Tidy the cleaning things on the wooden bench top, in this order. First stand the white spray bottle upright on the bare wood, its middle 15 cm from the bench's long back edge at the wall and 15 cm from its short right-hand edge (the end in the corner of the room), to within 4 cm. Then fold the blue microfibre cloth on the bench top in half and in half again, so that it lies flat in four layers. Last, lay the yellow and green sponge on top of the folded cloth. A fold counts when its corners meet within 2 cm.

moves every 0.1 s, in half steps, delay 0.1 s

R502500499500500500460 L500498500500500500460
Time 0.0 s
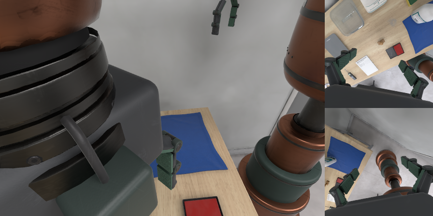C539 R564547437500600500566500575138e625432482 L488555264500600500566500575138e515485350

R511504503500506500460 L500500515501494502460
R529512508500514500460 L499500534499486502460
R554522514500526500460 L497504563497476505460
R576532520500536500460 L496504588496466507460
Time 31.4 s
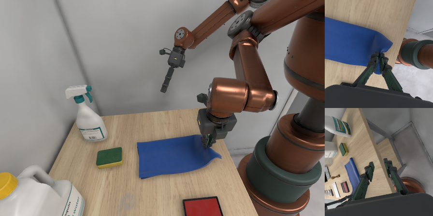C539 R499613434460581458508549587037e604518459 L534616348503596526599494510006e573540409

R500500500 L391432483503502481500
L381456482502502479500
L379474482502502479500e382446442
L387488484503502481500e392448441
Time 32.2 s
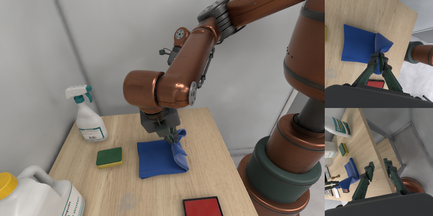C539 R498613434460582458508549587037e604518459 L504607343522593529597475507006e544529394

hold
hold
hold
hold
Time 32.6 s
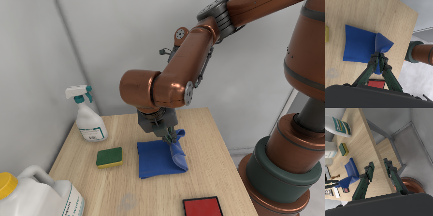C539 R499613434460581458508549587037e604518459 L503607343522594528597476507006e544529394

L478516496501500496500
L454534492502500491500
L427556485501500487500
L411570479503500487500
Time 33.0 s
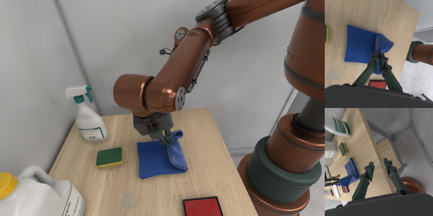C539 R499613434460581458508549587037e604518459 L498611342525592528596472507006e540530388

L415574480501500489500
L429570485500500494500
L449562489
L463552494500500500500
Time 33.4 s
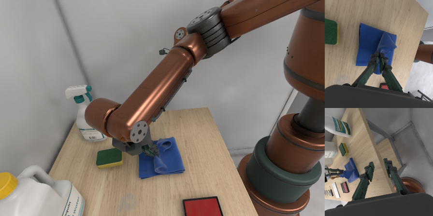C539 R499613434460581458508549587037e604518459 L486622340531591529594466506006e533533371

L478536496
hold
L496508499
hold
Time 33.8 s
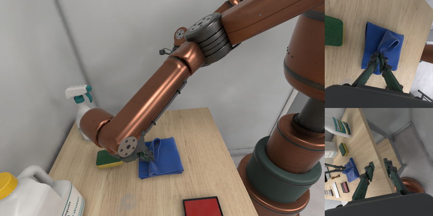C539 R499613434460581458508549587037e604518459 L483627339531590529594466506006e532534366

L501500502501498502500
hold
hold
L500498500500500500534
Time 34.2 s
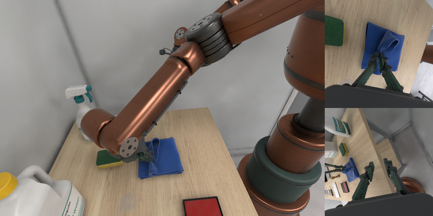C539 R499613434460581458508549587037e604518459 L482627339530591529594466506006e532534366

hold
L502498499
hold
hold
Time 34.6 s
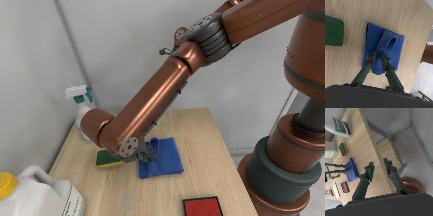C539 R499613434460581458508549587037e604518459 L482627339530591529594466506031e532534366

hold
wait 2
L492492500
L474480497
L462458496
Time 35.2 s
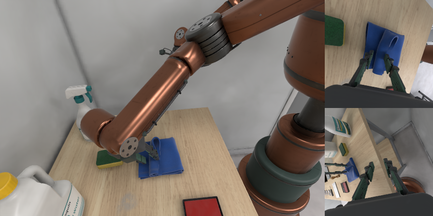C539 R499613434460581458508549587037e604518459 L482627339531591529594466506040e531534366

L459432495
L468414497
L476406496
L487420499
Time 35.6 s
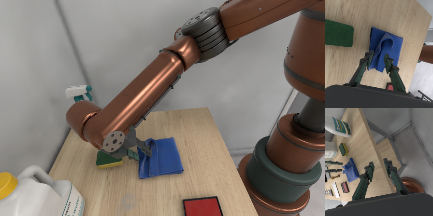C539 R499613434460581458508549587037e604518459 L476617338530591529594466506040e528528365

L494448500
hold
hold
hold
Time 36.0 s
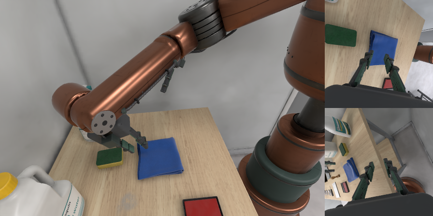C539 R499613434460581458508549587037e604518459 L475609338530591529594467506040e527525367

hold
L479498506493498506540
L455500511485494513540
L424500519477492521540
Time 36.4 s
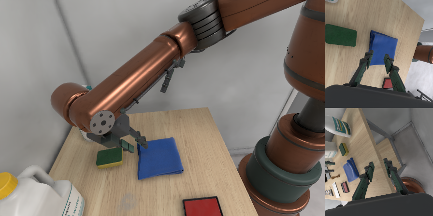C539 R499613434460581458508549587037e604518459 L473608338529591528594468507044e527524367

L403500523468490528540
L389500527465488531540
L385504526464486533540
L394526524468486532540
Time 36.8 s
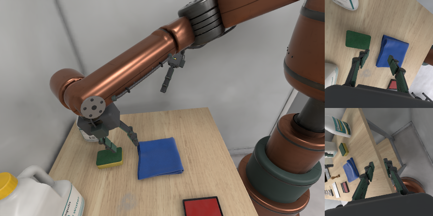C539 R499613434460581458508549587037e604518459 L458609342516598514597482516077e527522370

L412550519475488528500
L441568512483492519500
L468570505
L486550502
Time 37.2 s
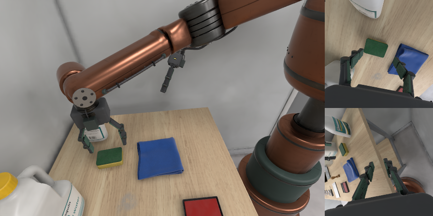C539 R499613434460581458508549587037e604518459 L445616345502600501597497524112e527525366

L498528501499500504500
L500510500
hold
hold
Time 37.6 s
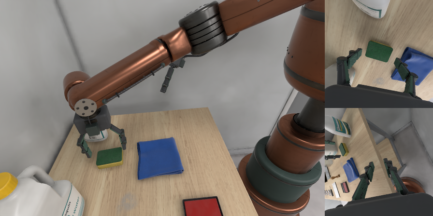C539 R499613434460581458508549587037e604518459 L444621345500600500597500524113e527527365

hold
hold
hold
hold
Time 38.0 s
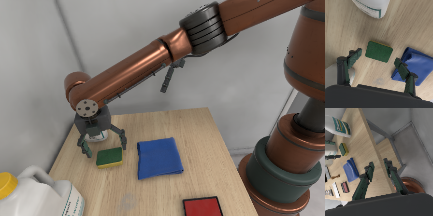C539 R499613434460581458508549587037e604518459 L444621345500600500597500524113e527527365

L501500498
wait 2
L501512502500506500500
L500526506500510500500
L500544508502510499500
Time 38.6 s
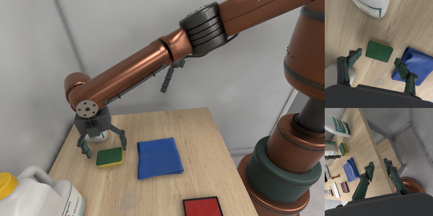C539 R499613434460581458508549587037e604518459 L444622345500600500597500523113e527528363

L501554504502508499500
L502554501
L500546500501502502500
L501530502
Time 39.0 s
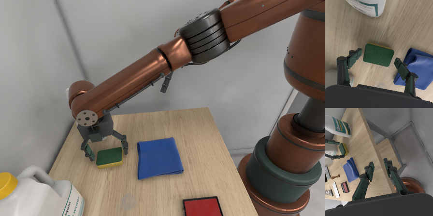C539 R499613434460581458508549587037e604518459 L444630345501600500598499518113e526531354

hold
hold
L500500500
hold
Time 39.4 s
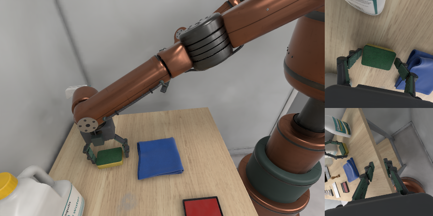C539 R499613434460581458508549587037e604518459 L444633346500600500598500518113e526531351

hold
L502500499500500500463
hold
hold
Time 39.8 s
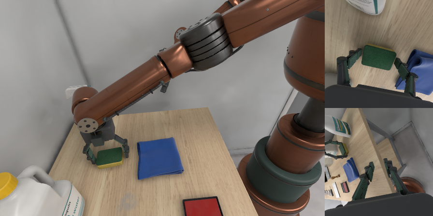C539 R499613434460581458508549587037e604518459 L444633345500600500598500518111e527532351

L500498500
hold
hold
hold
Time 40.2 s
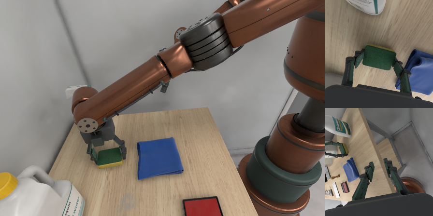C539 R499613434460581458508549587037e604518459 L444633345500600500598500518084e526531351

hold
hold
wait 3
L502478501
L502452501
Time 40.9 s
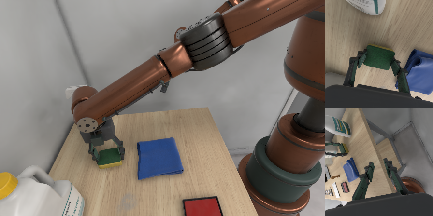C539 R499613434460581458508549587037e604518459 L444633345500600500598500518077e526531352

L503428503
L504420505
L504438505
L502464501
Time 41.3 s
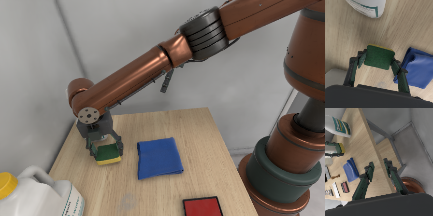C539 R499613434460581458508549587037e604518459 L444623346500600501598500518077e528528365

L502486499
hold
hold
hold
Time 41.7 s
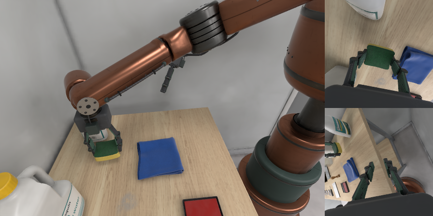C539 R499613434460582458508549587037e604518459 L444620346500600500598500518077e528527366

L524496504
L549494503e534516569
L585492507
L608488509
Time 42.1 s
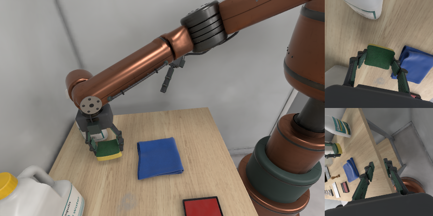C539 R499613434460582458508549587037e604518459 L448620346500600501598500518077e532529375

L626486512
L634486510498500499500
L636488509
L631490509
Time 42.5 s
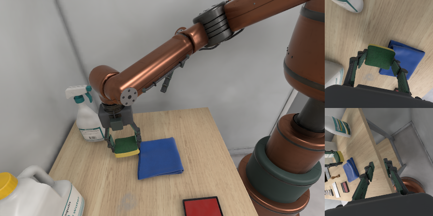C539 R499613434460581458508549587037e604518460 L467618348499600500598501518077e545531393

L614500507
L591514507
L561534503
L534548501
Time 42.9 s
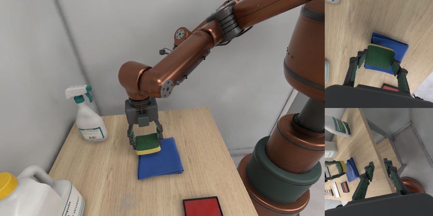C539 R499613434460581458508549587037e604518460 L484618349499600500598501518077e555533402

L514552498
L504548501
L504532499
hold
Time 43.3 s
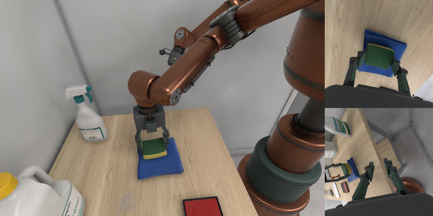C539 R499613434460581458508549587037e604518460 L487626349500600500598500518077e557537401

L502506499
hold
hold
hold
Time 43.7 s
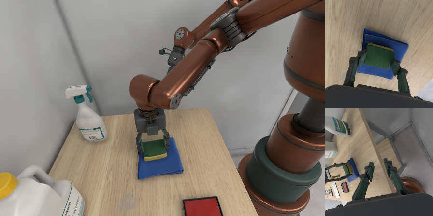C539 R499613434460581458508549587037e604518460 L487627349500600500598500518077e557537400

L501500502500500500528
hold
hold
L500498500
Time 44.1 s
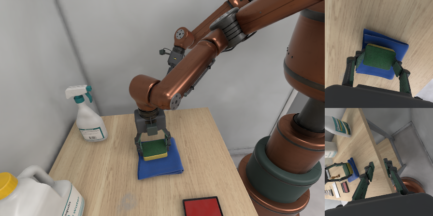C539 R499613434460581458508549587037e604518460 L487628349500600500598500518092e557537400

hold
hold
hold
hold
L502486499
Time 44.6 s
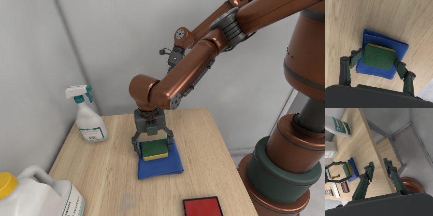C539 R499613434460581458508549587037e604518460 L487627349500600500598500518105e557537400

L502464499
L500432500
L500400500
L500380500
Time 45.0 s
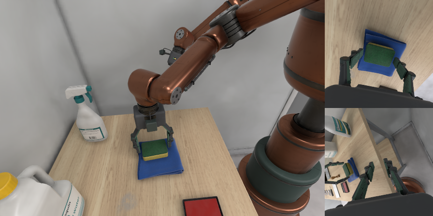C539 R499613434460581458508549587037e604518460 L487619349500600500598500518105e556534403

L500370500
L502380499
L502400499
L502430499
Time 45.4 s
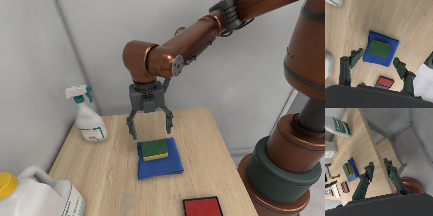C539 R499613434460581458508549587037e604518460 L487600349500600500598500518105e555525407

hold
hold
L500494500
hold
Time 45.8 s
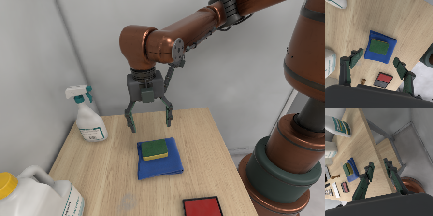C539 R499613434460581458508549587037e604518460 L487595349500600500598500518105e554523408

hold
hold
hold
hold
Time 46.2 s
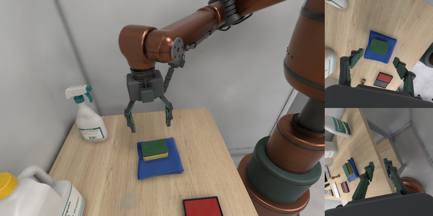C539 R499613434460581458508549587037e604518460 L487595349500600500598500518105e554523408

hold
hold
hold
hold
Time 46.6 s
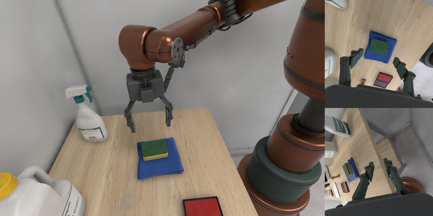C539 R499613434460581458508549587037e604518460 L487595349500600500598500518105e554523408

done
